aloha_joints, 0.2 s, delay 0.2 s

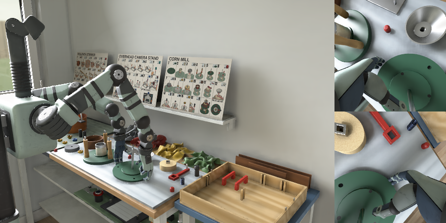R joints 128 9 -19 110 -18 -19 78, 436 -276 53, 2 70 -71, -2 -71 -70, 70, tips 12 -2 104, 20 81 106, 6 81 105, -8 34 55. L joints 103 -19 62 67 59 -23 85, 445 -156 62, -7 -65 -75, -8 -75 66, 81, tips 13 31 89, 18 -110 90, 3 -111 91, -10 -111 88. Torso joints 787. Base. Camera -375 -1211 657, 70 66 -25, 68 -73 -1
[1.792, -0.336, 1.076, 1.178, 1.032, -0.407, 1.484, 1.00, 0.013, 0.031, 0.089, 0.018, -0.110, 0.090, 0.003, -0.111, 0.091, -0.010, -0.111, 0.088, 2.231, 0.162, -0.338, 1.920, -0.315, -0.334, 1.359, 0.87, 0.012, -0.002, 0.104, 0.020, 0.081, 0.106, 0.006, 0.081, 0.105, -0.008, 0.034, 0.055, 0.787, 0.000, 0.000, 0.000]

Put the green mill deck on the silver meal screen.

[1.783, -0.341, 1.084, 1.167, 1.012, -0.406, 1.481, 1.00, 0.012, 0.033, 0.085, 0.017, -0.110, 0.090, 0.003, -0.111, 0.091, -0.010, -0.111, 0.087, 2.229, 0.164, -0.335, 1.920, -0.321, -0.335, 1.358, 0.82, 0.012, -0.002, 0.104, 0.020, 0.079, 0.106, 0.006, 0.076, 0.105, -0.008, 0.034, 0.055, 0.787, 0.000, 0.000, 0.000]
